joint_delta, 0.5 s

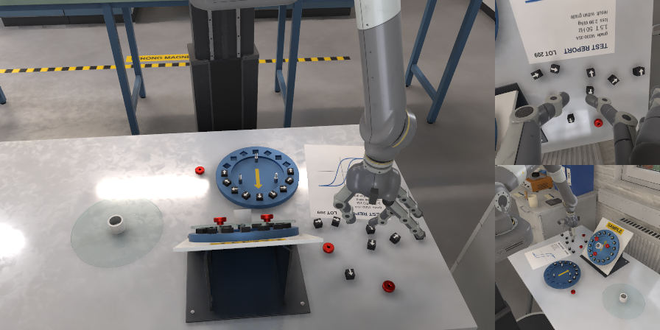R joints -25 70 -5 84 6 30 -62, 609 218 827, 1 2 -100, 41 91 2, 28, tips 0 -27 176, 30 125 157, 0 25 178, -30 125 157. Torso joints 960. Base. Camera 1176 -184 1600, -71 15 -69, 20 98 1

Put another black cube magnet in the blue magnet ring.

R475578480383517545509501t500500500i500501500m500501500r500499500 T498 B500500500
